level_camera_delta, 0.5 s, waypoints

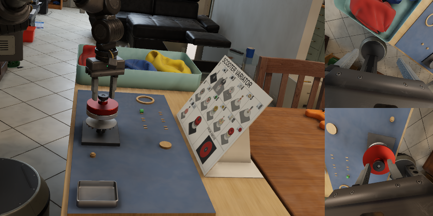R -124 468 1116, 1 100 0, -84 1 -55, 48. L -319 299 1624, 0 100 0, 52 0 -85, 110. Base. Camera 623, 5 40 92, 99 -13 0

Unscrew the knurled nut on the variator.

R500501500500500500497 L500500500 B500500500
